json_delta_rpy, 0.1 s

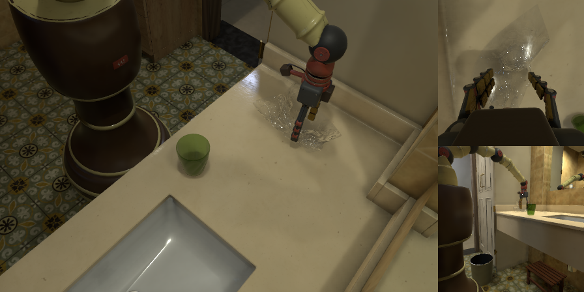R 809 156 834, 1 0 -100, 21 -98 0, 85. Camera 1045 -508 1623, -37 46 -81, 75 66 3

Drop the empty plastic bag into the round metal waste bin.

{"arm": {"position": {"x": 0.0, "y": 0.0, "z": -8.5}}}
